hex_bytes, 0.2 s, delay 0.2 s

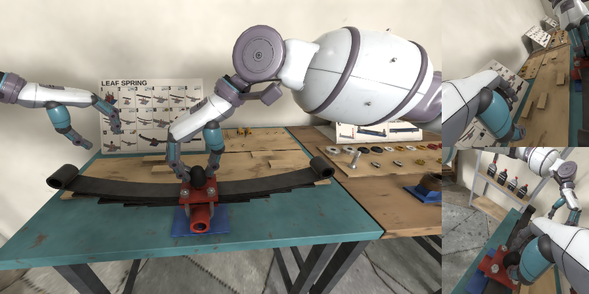R -53 241 299, 0 100 0, -100 0 -8, 28, tips 22 32 153, 34 82 155, 9 79 154. L -335 216 424, 19 97 18, -69 26 -68, 57, tips 21 -19 153, 30 -97 155, 6 -96 155. Base. Head -4 31. Camera 386, 0 52 86, 100 0 0

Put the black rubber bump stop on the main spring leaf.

801810812800800800E3D800800800800800800800800800800800800800800800861800800800800800800800800800800800800800800
